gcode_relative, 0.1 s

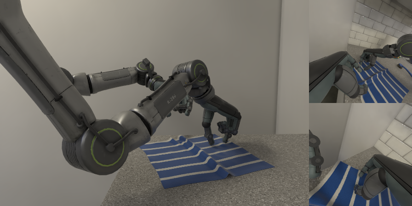R 708 -292 21, 4 11 -99, 93 -38 0, 16, tips 19 32 147, 19 80 148, 8 52 85, -11 48 76, -25 46 69. L 667 -154 94, -49 -61 -62, -78 63 0, 27, tips 18 -25 148, 18 -87 149, 7 -52 88, -12 -48 79, -25 -46 71. Camera 68 -789 309, 61 77 -20, 78 -63 -5

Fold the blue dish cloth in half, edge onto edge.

T1 G91 G1 X-6.3 Y4.1 Z6.5 A0.0 B0.0 C0.0 S31.1
T1 M100 (ring) 0.0 -0.1 1.2
T2 G91 G1 X0.0 Y0.0 Z0.0 A0.0 B0.0 C0.0 S27.1
